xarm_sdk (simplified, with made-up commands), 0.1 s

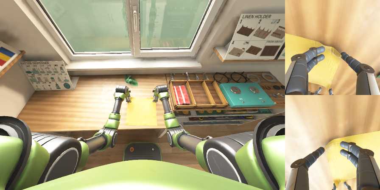R 577 -120 812, -9 16 -98, -99 7 10, 40, tips 0 -29 146, 12 28 147, -12 27 147. L 575 130 811, -9 -17 -98, 99 8 -11, 40, tips 0 29 145, 12 -27 146, -12 -28 146. Base. Head 0 58. Camera 101 0 1645, 53 0 -85, 0 -100 0
right.set_servo_cartesian([577.1, -120.5, 811.6, 173.9, 8.9, -94.7])
right.set_gripper_position(267)
right.move_thumb(0.0, -29.4, 145.6)
right.move_index(11.5, 27.7, 146.5)
right.move_middle(-11.5, 26.9, 146.5)
left.set_servo_cartesian([574.6, 130.4, 810.7, -173.9, 9.1, 95.4])
left.set_gripper_position(267)
left.move_thumb(0.0, 29.3, 145.3)
left.move_index(11.5, -27.2, 146.4)
left.move_middle(-11.5, -27.6, 146.4)
base.move(0.0, 0.0, 0.0)
head.move(-0.1, 58.0)

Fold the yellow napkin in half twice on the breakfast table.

right.set_servo_cartesian([579.6, -120.6, 812.3, 175.0, 8.8, -94.8])
right.set_gripper_position(273)
right.move_thumb(0.0, -29.6, 145.0)
right.move_index(11.5, 28.1, 146.5)
right.move_middle(-11.5, 28.9, 146.6)
left.set_servo_cartesian([576.7, 130.3, 811.7, -175.0, 9.0, 95.5])
left.set_gripper_position(275)
left.move_thumb(0.0, 29.5, 146.0)
left.move_index(11.5, -28.3, 147.1)
left.move_middle(-11.5, -28.4, 146.8)
base.move(0.1, -0.1, 0.0)
